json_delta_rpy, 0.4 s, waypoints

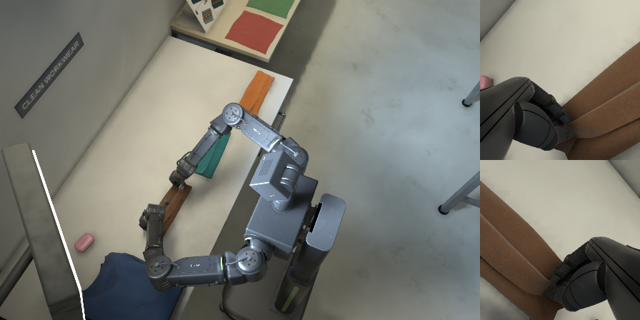R 525 -98 845, -28 0 -96, 96 0 -28, 0, tips 14 33 104, 18 46 105, 3 44 104, -11 39 102, -23 41 92. L 548 112 847, -29 0 -96, -96 0 29, 0, tips 14 -33 104, 18 -46 105, 3 -44 105, -11 -39 102, -23 -40 92. Base. Camera -8 613 2641, 17 -46 -87, -92 -39 3

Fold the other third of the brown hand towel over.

{"right": {"position": {"x": 3.7, "y": 0.1, "z": -15.8}, "rotation": {"roll": 0.0, "pitch": 0.6, "yaw": 0.0}, "thumb": {"thumb_x": 1.7, "thumb_y": 18.2, "thumb_z": -8.1}, "index": {"index_x": -1.8, "index_y": -11.7, "index_z": -5.1}, "middle": {"middle_x": 0.5, "middle_y": -3.7, "middle_z": -1.8}, "ring": {"ring_x": 0.0, "ring_y": 0.5, "ring_z": 0.5}, "little": {"little_x": 0.1, "little_y": 0.4, "little_z": 0.0}}, "left": {"position": {"x": 5.0, "y": -0.1, "z": -18.4}, "rotation": {"roll": 0.0, "pitch": 0.8, "yaw": -0.1}, "thumb": {"thumb_x": 1.0, "thumb_y": -18.5, "thumb_z": -8.4}, "index": {"index_x": -0.8, "index_y": 11.2, "index_z": -4.3}, "middle": {"middle_x": 0.4, "middle_y": 5.6, "middle_z": -2.8}, "ring": {"ring_x": 0.0, "ring_y": -0.8, "ring_z": 0.0}, "little": {"little_x": 0.1, "little_y": 0.0, "little_z": 0.0}}, "base": {"forward": 0.1, "left": 0.0, "turn_left": 0.0}}
